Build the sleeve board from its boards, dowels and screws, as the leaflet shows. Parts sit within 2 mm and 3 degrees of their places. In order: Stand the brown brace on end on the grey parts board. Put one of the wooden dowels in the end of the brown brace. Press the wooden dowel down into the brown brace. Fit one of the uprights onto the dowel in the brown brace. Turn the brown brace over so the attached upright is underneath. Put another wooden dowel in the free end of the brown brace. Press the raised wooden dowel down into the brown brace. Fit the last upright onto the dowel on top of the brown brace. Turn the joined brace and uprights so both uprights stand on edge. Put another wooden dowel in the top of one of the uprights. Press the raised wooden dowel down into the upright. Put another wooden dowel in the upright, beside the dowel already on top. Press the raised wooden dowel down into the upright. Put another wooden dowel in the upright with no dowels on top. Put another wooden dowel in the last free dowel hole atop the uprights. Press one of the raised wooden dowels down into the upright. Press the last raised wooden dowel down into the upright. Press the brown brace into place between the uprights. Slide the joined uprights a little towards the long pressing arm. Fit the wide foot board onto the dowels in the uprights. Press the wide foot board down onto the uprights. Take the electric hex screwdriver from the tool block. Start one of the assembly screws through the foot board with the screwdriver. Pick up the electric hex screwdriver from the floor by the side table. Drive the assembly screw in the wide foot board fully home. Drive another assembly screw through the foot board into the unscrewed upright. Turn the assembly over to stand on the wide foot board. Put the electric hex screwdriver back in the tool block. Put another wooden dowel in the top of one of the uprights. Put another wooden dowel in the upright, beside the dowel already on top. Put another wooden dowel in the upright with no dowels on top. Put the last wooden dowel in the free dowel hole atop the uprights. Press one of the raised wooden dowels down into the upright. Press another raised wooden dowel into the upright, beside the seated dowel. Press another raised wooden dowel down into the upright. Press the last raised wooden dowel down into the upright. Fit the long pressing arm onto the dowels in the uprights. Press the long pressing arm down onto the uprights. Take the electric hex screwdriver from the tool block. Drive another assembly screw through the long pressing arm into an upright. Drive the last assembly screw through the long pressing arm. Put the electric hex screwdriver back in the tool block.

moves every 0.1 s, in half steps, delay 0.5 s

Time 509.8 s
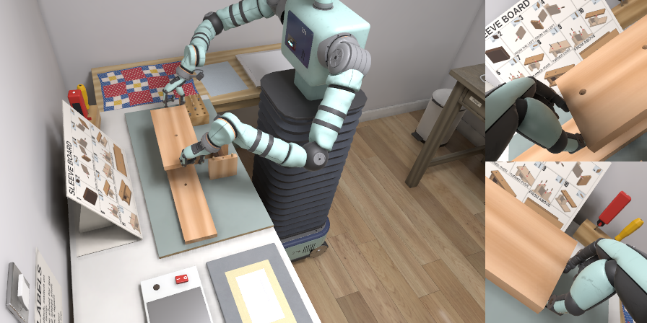C545 R442721539508596474404500473024t513514604i513565605m505536562e475680629 L466718464494597525594497534024t512486604i513436606m505464562e562703459

Rt515503500
Ri503496500
R512494488 L499496519
R515494489 L502496520i503504499
R515494489 L505494520t517495499
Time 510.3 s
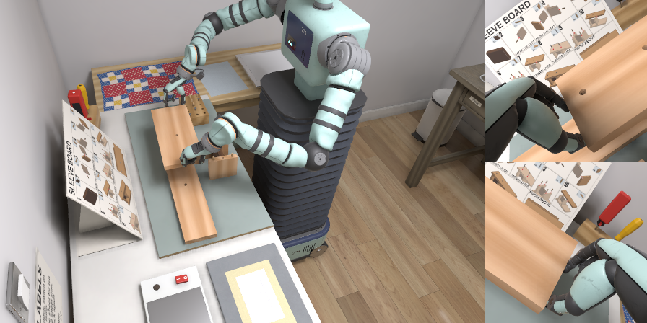C545 R443721539508596474404501473024t512514604i513565605m505536562e475680629 L466718464494596526594497534024t511485605i513435606m505464562e562703459

R517494490 L507494519
R523494491t515504499i503496501 L509496520t516495499
R525494492496498500500 L513496522
R528494493t514504499 L514494524
R531494493 L517494525t516496499
R531496493t514503499 L519496524
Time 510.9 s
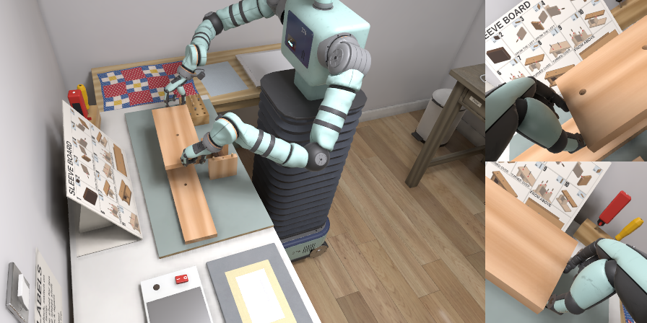C545 R444721539508596474404501473024t512514605i513564605m505536562e475680629 L467718464494596526594497534024t512485605i513435605m505464562e563704459

R532496495 L520496523
R534496494 L521496525t516496499
R532494495 L521496525502500503500i503504501
R532494495 L521496525
